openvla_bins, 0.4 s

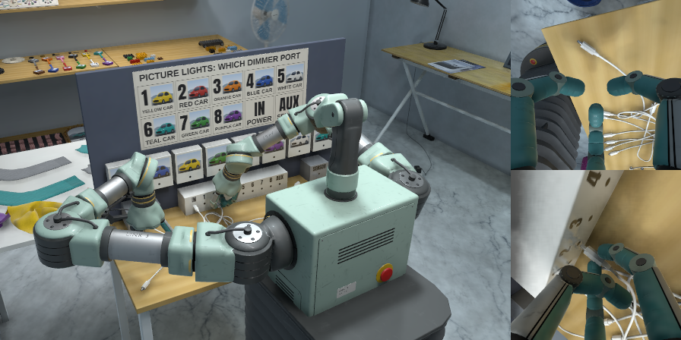R -121 109 1683, -31 64 70, 36 77 -54, 20, tips 0 28 102, 12 4 148, -12 5 149. L -279 212 1341, 0 88 47, -72 -33 61, 28, tips 0 22 133, 19 -11 132, -19 -11 132. Base. Camera 924, 0 -88 -47

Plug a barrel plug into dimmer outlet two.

127 128 129 134 130 131 9 128 128 128 128 128 128 128 128 128 128 128 128 128 128 128 50 128 128 128 128 128 128 128 128 128 128 128 128
